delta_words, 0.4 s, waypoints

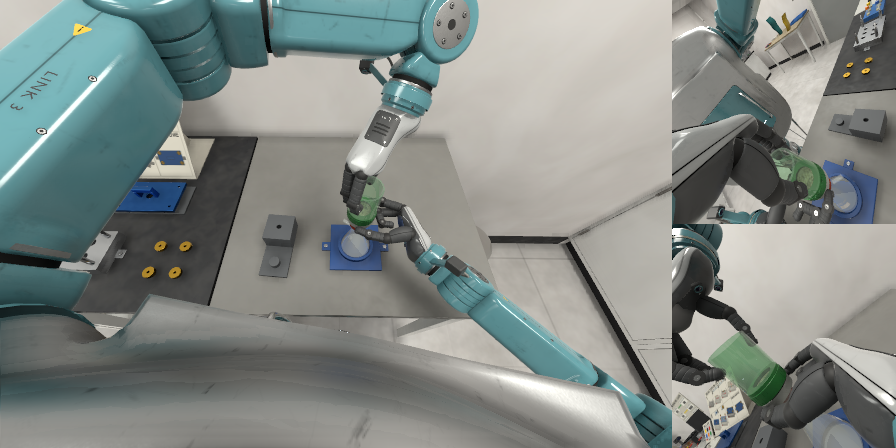R 57 387 247, -98 0 19, 19 0 98, 31, tips 16 15 125, 16 78 126, 6 45 63. L 45 305 248, 0 100 0, 55 0 84, 46, tips 17 -14 124, 20 -73 126, 4 -76 125. Base. Head 11 59. Camera 540, 0 86 51, 100 0 0

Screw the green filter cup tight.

R left 1 away 1 tipaway 0 close 15t502520497i501481497m500500500 L right 2 near 1 cw 39 close 15t502462489i499527491m501511497
